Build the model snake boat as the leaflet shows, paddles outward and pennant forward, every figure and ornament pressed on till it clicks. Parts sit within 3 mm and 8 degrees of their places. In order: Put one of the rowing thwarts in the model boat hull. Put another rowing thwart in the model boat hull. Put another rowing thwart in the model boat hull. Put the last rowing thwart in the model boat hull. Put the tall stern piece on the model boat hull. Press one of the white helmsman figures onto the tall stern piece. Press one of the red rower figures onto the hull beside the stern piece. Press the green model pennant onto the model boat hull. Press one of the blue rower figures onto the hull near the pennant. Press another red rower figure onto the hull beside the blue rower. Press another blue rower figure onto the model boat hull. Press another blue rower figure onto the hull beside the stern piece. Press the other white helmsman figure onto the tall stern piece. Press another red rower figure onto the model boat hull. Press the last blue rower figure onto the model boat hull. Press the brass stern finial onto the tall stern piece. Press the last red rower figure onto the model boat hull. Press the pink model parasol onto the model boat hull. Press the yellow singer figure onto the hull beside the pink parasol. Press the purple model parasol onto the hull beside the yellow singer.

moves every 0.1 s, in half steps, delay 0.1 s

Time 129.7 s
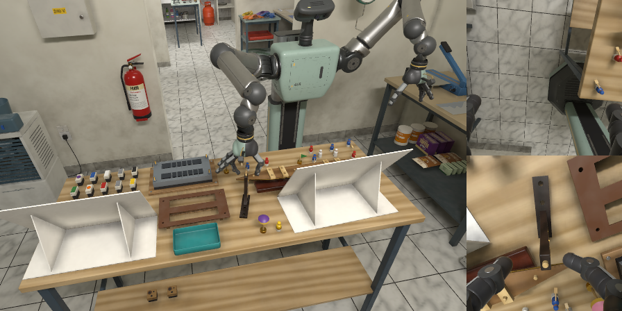C536 R504678464500600500401500513049t500460645i523603629m500526647r477602629e484591535 L685650548500600500402500479126t500576645i523398629m500426647r477398629e695559623

R499510503t500512500
R499522503t500503499m500495498
R500536504t500513497i500496504m500480493r500496503
R502544504t500502500i500499500m500501500r500501500
R501544502t500504500i500500499e493536488
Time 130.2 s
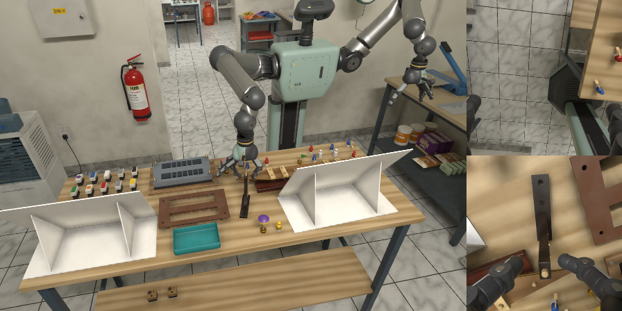C536 R504685465500600500401500512024t500472644i523602630m500514644r477601630e483595534 L685650548500600500402500479126t500576645i523398629m500426647r477398629e695559623

R500542500i500502498m500511503e493538488
R499544503
R499544503i500501500
R499542503e496536491
R501532502
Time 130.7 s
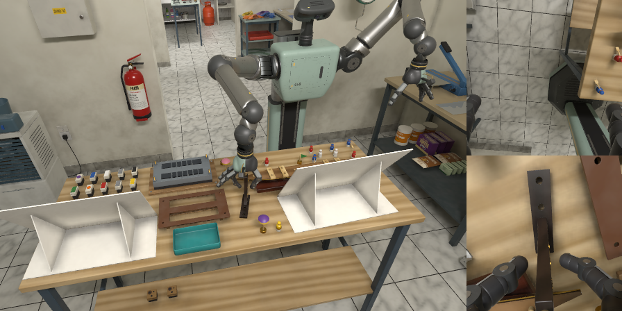C536 R504698464500600500401500512032t500474644i523603628m500524646r477603628e481604532 L685650548500600500402500479126t500576645i523398629m500426647r477398629e695559623

R501520502
R501510502
R499506503
R499502503
hold
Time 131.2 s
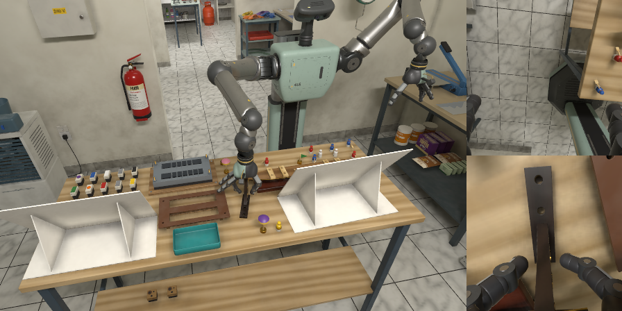C536 R504702464500600500401500512032t500474644i523603629m500524646r477603629e481606531 L685650548500600500402500479126t500576645i523398629m500426647r477398629e695559623

R501500502
hold
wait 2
Rt500502500m500497500
Rt500504500m500496500
Rm500496500
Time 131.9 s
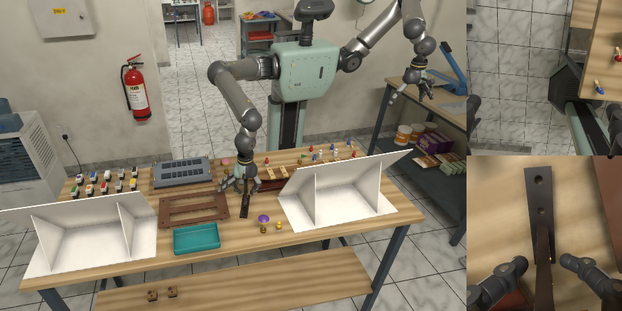C536 R504703464500600500401500512029t500475644i523603629m500522646r477603629e481606531 L685650548500600500402500479126t500576645i523398629m500426647r477398629e695559623

Rt500504500m500496500
Rt500504500m500496500
Rt500504500m500496500
Rt500504500m500496500
Rt500504500m500496500
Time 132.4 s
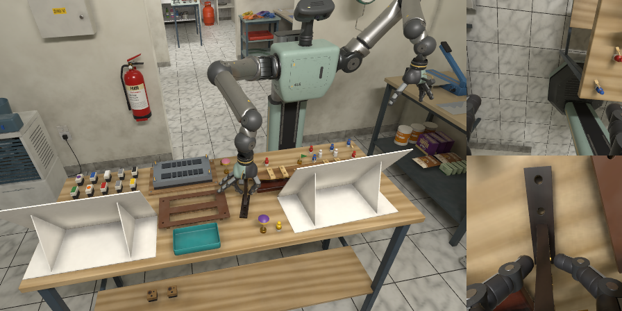C536 R504703464500600500401500512018t500481644i523603629m500517646r477603629e481606531 L685650548500600500402500479126t500576645i523398629m500426647r477398629e695559623

Rt500504500m500496500
Rt500504500m500496500
Rt500504500m500496500
Rt500499500m500499500
Rt500506498i500499501m500489496r500497503
Rt500513494i500496504m500479489r500494505
Rt500518492i500492506m500473485r500494505
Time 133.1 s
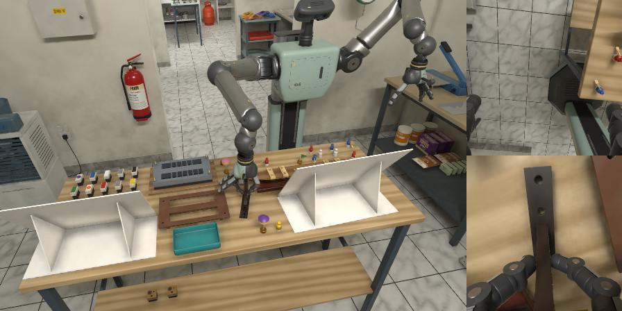C536 R504703464500600500401500512010t500484645i523602630m500512646r477602629e481606531 L685650548500600500402500479126t500576645i523398629m500426647r477398629e695559623

Ri500492506m500475486r500494505
Rt500518492i500494505m500475486r500494505
Ri500493504r500494505
Ri500493504r500493505
Ri500493504m500474486
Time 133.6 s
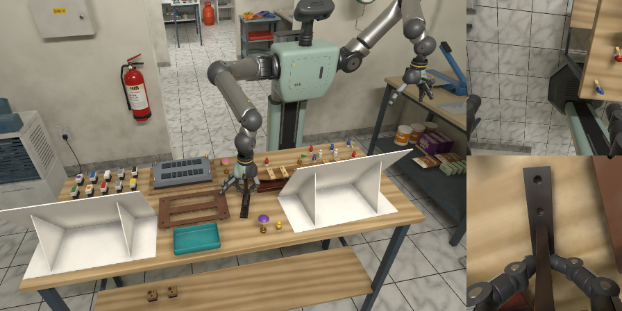C536 R504703464500600500401500512008t500486644i523591638m500511646r477593637e481606531 L685650548500600500402500479126t500576645i523398629m500426647r477398629e695559623

Ri500493504
Ri500493504r500497502
Ri500493504r500496502
Ri500494503
hold
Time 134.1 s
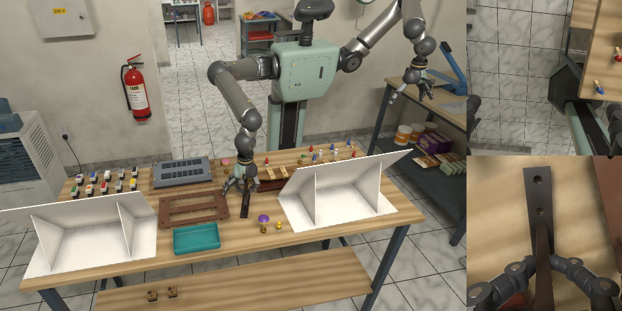C536 R504703464500600500401500512008t500485644i523581644m500511646r477586641e481606531 L685650548500600500402500479126t500576645i523398629m500426647r477398629e695559623

Ri500497501r500497502
Rr500496502
hold
R499496503
R499492503
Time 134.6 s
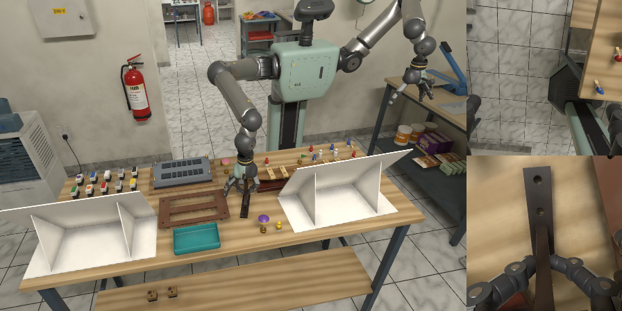C536 R504703464500600500401500512008t500485644i523577645m500511646r477581644e481606531 L685650548500600500402500479126t500576645i523398629m500426647r477398629e695559623

R500488504r500498501
R502484504
R501480502
R501478502
R501480502
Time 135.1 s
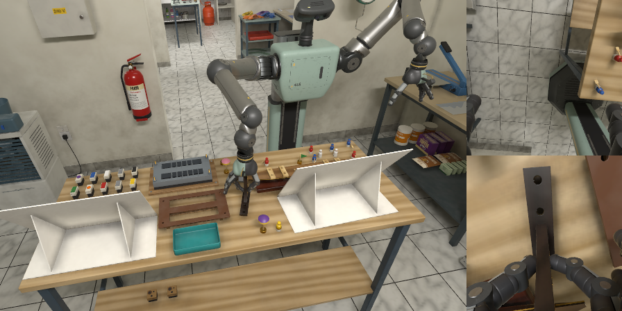C536 R503699465500600500401500512008t500485644i523577645m500511646r477579645e480604532 L685650548500600500402500479126t500576645i523398629m500426647r477398629e695559623

R502482504
R501482502
R501486502
R501492502
R500494504
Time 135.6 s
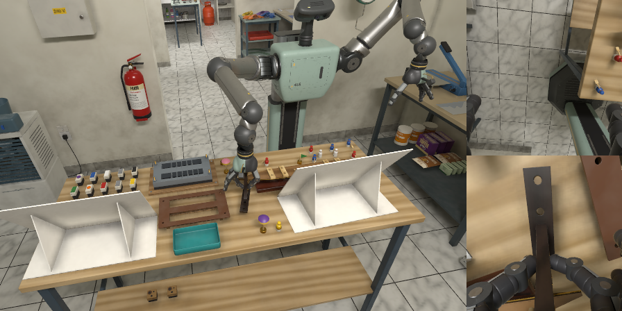C536 R504695464500600500401500512008t500485644i523577645m500511646r477579645e481603533 L685650548500600500402500479126t500576645i523398629m500426647r477398629e695559623

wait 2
R501498502
hold
R501494502
R501488502
R501476502
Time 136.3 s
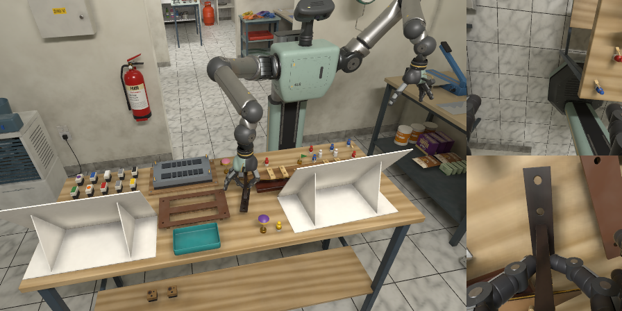C536 R504694465500600500401500512008t500485644i523577645m500511646r477579645e481602533 L685650548500600500402500479126t500576645i523398629m500426647r477398629e695559623

R501462502
R502452504
R500446506
R504448509500510500500
R509460516500524500500
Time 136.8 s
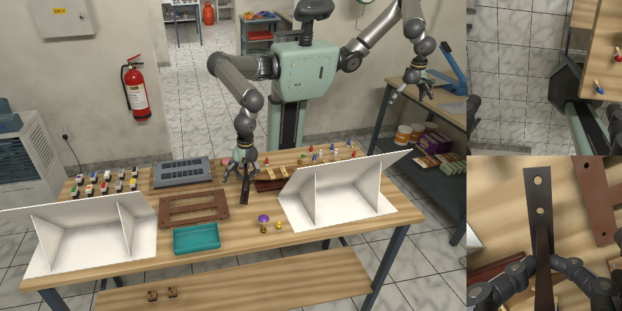C536 R504682465500600499401500515008t500485644i523577645m500511646r477579645e481597535 L685650548500600500402500479126t500576645i523398629m500426647r477398629e695559623

R519470525500532500500
R532474535500536500500e498480512
R542476543502536499500m500475487r500499500e501474513
R552478548502536499500e503472512
R557482550501538502500e506476508
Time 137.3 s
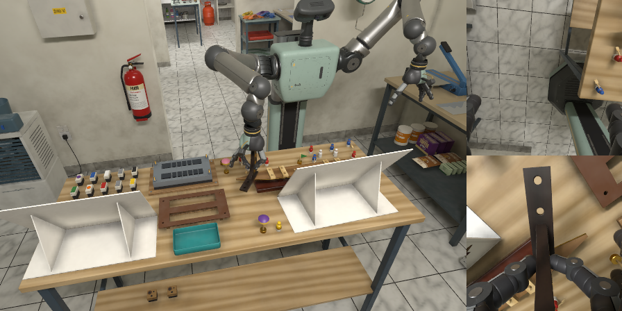C536 R513675475500600500412500547008t500486644i523577645m500511646r477578645e479591539 L685650548500600500402500479126t500576645i523398629m500426647r477398629e695559623

R561488548501536502500e508486503
R561494542500536500500e513488499
R559496532500536500500e522482495
R558498526502536499500e526486489
R560498525502538499500e526494485
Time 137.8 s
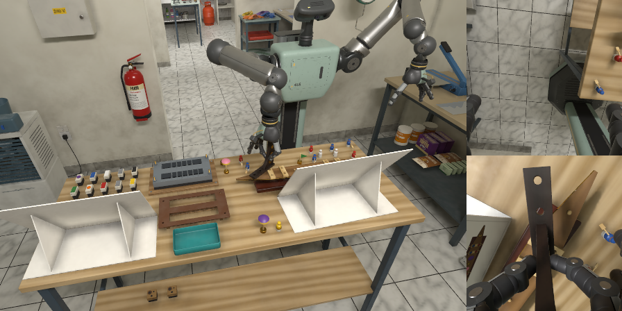C536 R530674485499600500432499574008t500486644i523577645m500511646r477578645e483587539 L685650548500600500402500479126t500576645i523398629m500426647r477398629e695559623

R557498524500538500500e526498485
R557498524500536500500e529496486
R557498524500536500500e535484490
R557498524500536500500e537484489
R557498524500536500500e535492485
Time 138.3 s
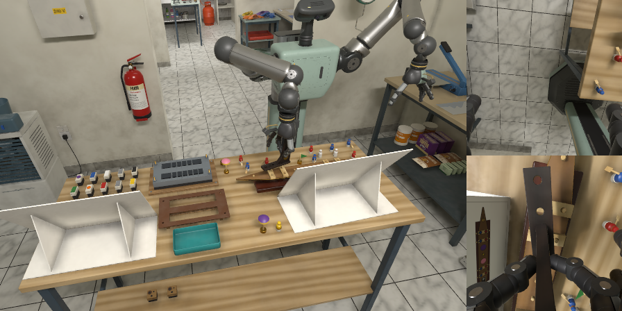C536 R546674491498600500462499592008t500486644i523577645m500511646r477578645e491584536 L685650548500600500402500479126t500576645i523398629m500426647r477398629e695559623

R557498524500536500500e534500484
R559498523500528500500e536502483
R559500521e539500484
R559500523501504497500e541498485
R557500524
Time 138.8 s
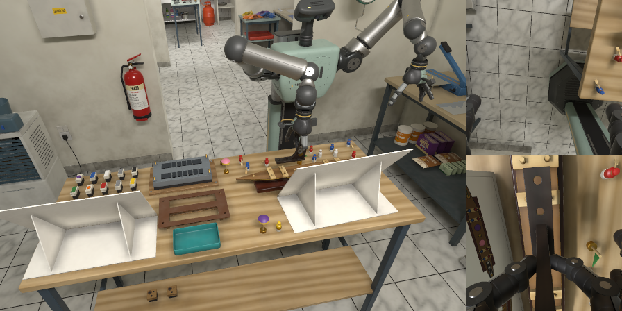C536 R562674496499600501481499598008t500486644i523577645m500511646r477578645e501583532 L685650548500600500402500479126t500576645i523398629m500426647r477398629e695559623

R557500524500500500500
R556500525
R557500524
R557498522e549484499
R557498524e554478506
